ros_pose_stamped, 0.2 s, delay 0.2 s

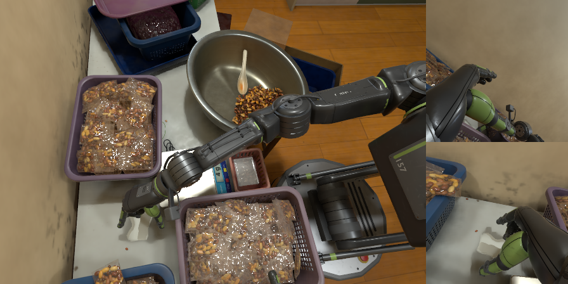R 753 -13 62, 12 45 -89, 98 -18 4, 63, tips 15 -9 124, 18 96 127, 6 43 77, -10 40 66, -21 39 59. L 538 165 276, 40 -91 13, -87 -42 -26, 96, tips 15 12 123, 21 -106 124, 4 -106 125, -13 -107 122, -28 -104 102. Camera 642 83 768, -15 -40 -90, -98 14 10
right_pose: {position: {x: 0.7528, y: -0.0131, z: 0.0622}, orientation: {x: -0.742, y: -0.628, z: -0.194, w: 0.136}}
right_gripper: {position: 0.0634}
right_thumb: {thumb_x: 0.0154, thumb_y: -0.0090, thumb_z: 0.1237}
right_index: {index_x: 0.0183, index_y: 0.0961, index_z: 0.1269}
right_middle: {middle_x: 0.0060, middle_y: 0.0427, middle_z: 0.0772}
right_ring: {ring_x: -0.0099, ring_y: 0.0403, ring_z: 0.0661}
right_little: {little_x: -0.0214, little_y: 0.0388, little_z: 0.0593}
left_pose: {position: {x: 0.5379, y: 0.1648, z: 0.2756}, orientation: {x: 0.502, y: -0.428, z: 0.678, w: 0.324}}
left_gripper: {position: 0.0960}
left_thumb: {thumb_x: 0.0150, thumb_y: 0.0120, thumb_z: 0.1231}
left_index: {index_x: 0.0211, index_y: -0.1056, index_z: 0.1242}
left_middle: {middle_x: 0.0040, middle_y: -0.1062, middle_z: 0.1253}
left_ring: {ring_x: -0.0126, ring_y: -0.1069, ring_z: 0.1215}
left_little: {little_x: -0.0281, little_y: -0.1044, little_z: 0.1022}

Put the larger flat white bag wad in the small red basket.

right_pose: {position: {x: 0.7528, y: -0.0131, z: 0.0621}, orientation: {x: -0.742, y: -0.628, z: -0.194, w: 0.136}}
right_gripper: {position: 0.0707}
right_thumb: {thumb_x: 0.0154, thumb_y: -0.0118, thumb_z: 0.1229}
right_index: {index_x: 0.0149, index_y: 0.1056, index_z: 0.1241}
right_middle: {middle_x: 0.0060, middle_y: 0.0429, middle_z: 0.0752}
right_ring: {ring_x: -0.0100, ring_y: 0.0403, ring_z: 0.0662}
right_little: {little_x: -0.0211, little_y: 0.0388, little_z: 0.0594}
left_pose: {position: {x: 0.5379, y: 0.1647, z: 0.2758}, orientation: {x: 0.502, y: -0.428, z: 0.678, w: 0.323}}
